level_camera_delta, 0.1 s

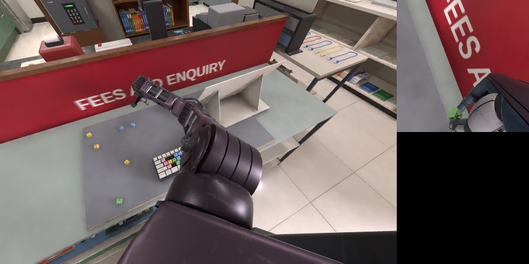R -280 545 583, 17 97 20, -77 0 64, 4, tips 12 27 105, 13 51 105, 6 37 54, -8 35 49, -18 34 44. Base. Head -72 54. Camera 624, 0 81 58, 100 0 0

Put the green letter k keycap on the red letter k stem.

R511489477500500500496t501509498i501491497m500500500r500500499l500500500 B500500500
